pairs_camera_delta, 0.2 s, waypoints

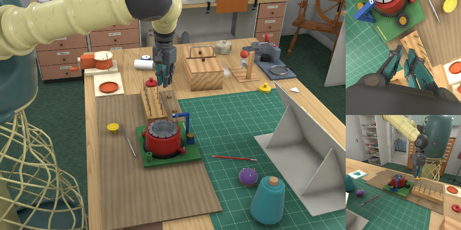R -33 -139 1408, -1 82 58, -83 -33 46, 16. Base. Camera 919, 0 -81 -58

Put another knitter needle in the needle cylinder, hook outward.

position x=-8 y=-14 z=+23 rotation rx=+0.5 ry=-7.5 rz=-5.4 | base forward=+0 left=+0 turn_left=+0.0
